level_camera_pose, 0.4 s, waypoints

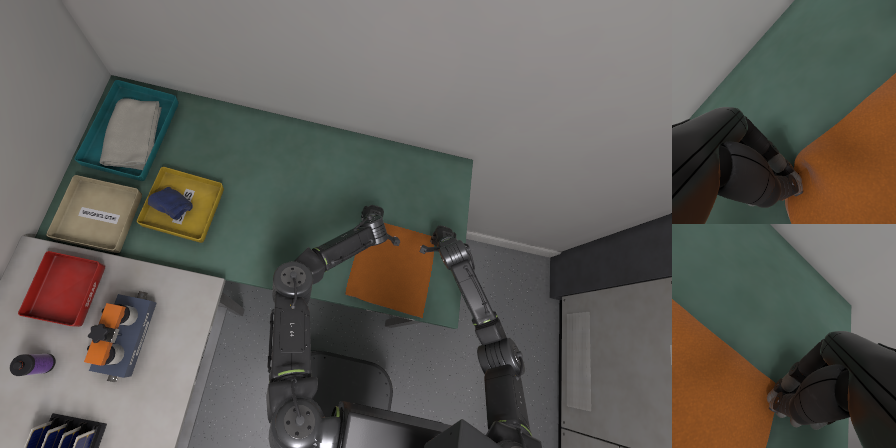R 456 1187 328, -1 100 -5, 27 6 96, 0, tips 12 39 104, 16 43 106, 4 38 105, -11 38 102, -23 40 91. L 253 1187 385, -2 100 -5, -27 -6 -96, 0, tips 12 -33 105, 15 -36 103, 4 -43 106, -10 -38 102, -23 -40 92. Base. Camera 1213, 10 95 30, 99 -11 0
R614797332499600495527506596000t500500500i500500500m500500500r500500500l500500500 L563797346498600495473494404000t500500500i500500500m500500500r500500500l500500500 B500500500

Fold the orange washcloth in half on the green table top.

R613791330499600497527503596000t502515493i500491496m500496498 L563791343499600497473496404000t502481493i501505498m500506497
